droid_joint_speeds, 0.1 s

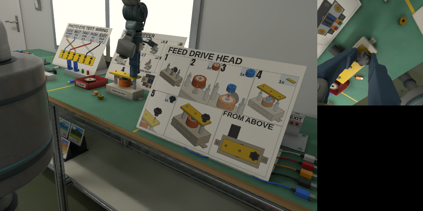R joints -1 47 101 0 32 -119, 592 6 115, 0 0 -100, -86 -50 0, 34. Torso joints 306. Base. Camera -149 -643 364, 77 53 -37, 59 -81 6

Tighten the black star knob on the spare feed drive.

[-0.01, 0.00, 0.01, 0.00, -0.01, 0.33, 0.68, 0.000, 0.000, 0.000, 0.00]
